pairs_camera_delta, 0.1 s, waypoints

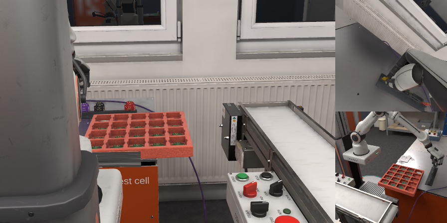R -351 -30 1383, 2 95 31, -5 -31 95, 0, tips 21 54 177, 23 75 178, 9 62 105, -14 57 93, -30 55 84. Base. Camera 1190, -2 -95 -31

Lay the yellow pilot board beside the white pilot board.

position x=+1 y=-33 z=-12 rotation rx=-0.1 ry=+0.1 rz=+0.0 grip=+1 thumb thumb_x=+0 thumb_y=+3 thumb_z=+0 index index_x=+1 index_y=-6 index_z=-1 middle middle_x=+0 middle_y=+0 middle_z=-6 ring ring_x=+0 ring_y=+0 ring_z=-3 little little_x=+1 little_y=+1 little_z=-3 | base forward=+0 left=+0 turn_left=+0.0
